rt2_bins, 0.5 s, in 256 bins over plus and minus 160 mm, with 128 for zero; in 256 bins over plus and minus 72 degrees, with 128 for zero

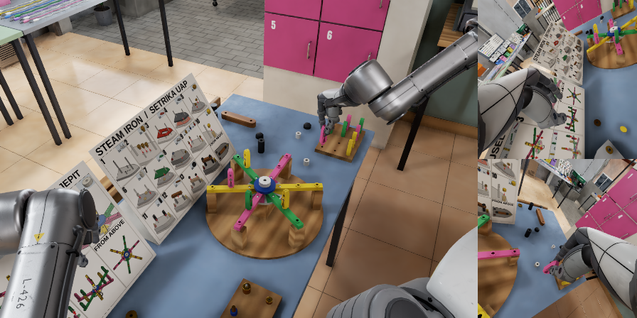R 628 -123 190, 3 -1 -100, 98 -18 3, 0, tips 17 39 134, 17 60 135, 7 49 68, -11 46 60. L 484 533 244, 0 0 -100, -92 40 0, 32, tips 15 -27 134, 25 -75 135, 7 -75 135, -11 -44 71. Base. Camera -8 464 804, 68 -34 -66, -46 -89 -2

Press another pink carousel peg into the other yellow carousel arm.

0 92 189 128 127 126 99 255 128 128 128 128 128 128 128 128 128 128 128 128 128 128 128 128 128 128 176 128 128 128 128 128 128 128 128 128 128 128 128 128 128 128
